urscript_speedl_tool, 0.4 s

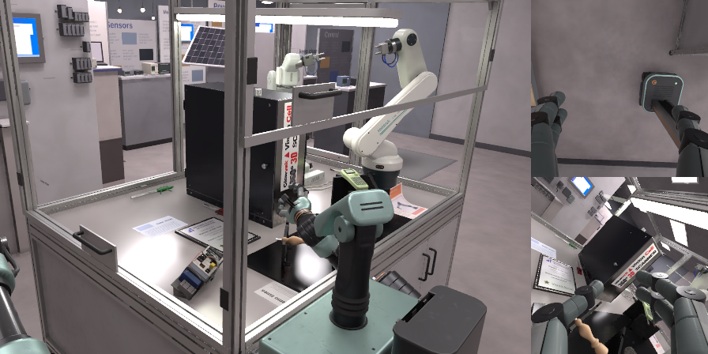R 92 518 1373, -26 -7 96, 66 -74 12, 39, tips 0 -28 146, 12 27 147, -12 27 147. L -364 515 505, 0 100 0, 66 0 75, 126, tips 0 75 145, 12 -74 147, -12 -74 147. Camera 896, 1 32 95, 100 -4 0

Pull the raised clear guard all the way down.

speedl(in_tool([0.028, 0.258, -0.093, -0.79, -0.05, -0.11]), a=5) # right
rq_move(176) # right
set_thumb([0.000, 0.000, 0.000]) # right
set_index([0.000, 0.000, 0.000]) # right
set_middle([0.000, 0.000, 0.000]) # right
speedl(in_tool([0.000, 0.000, 0.000, 0.00, 0.00, 0.00]), a=5) # left
rq_move(0) # left
set_thumb([0.000, 0.000, 0.000]) # left
set_index([0.000, 0.000, 0.000]) # left
set_middle([0.000, 0.000, 0.000]) # left
